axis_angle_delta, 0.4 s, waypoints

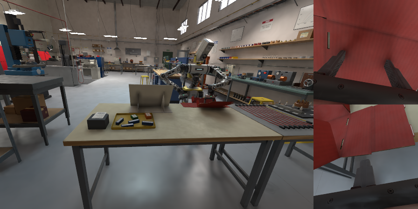R 326 -193 -6, 75 28 -60, 22 -96 -16, 0. L 446 36 15, 1 0 -100, 1 -100 0, 88. Base. Camera 1845 -714 485, -94 9 -32, 8 100 5

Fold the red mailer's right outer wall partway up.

right position: 2.8 0.4 3.2; rotation: 0.49 0.62 0.61 7.9
left position: -0.2 0.2 -1.3; rotation: -0.31 0.76 -0.57 0.9; gripper: 8.8
base: 0.0 0.0 0.0
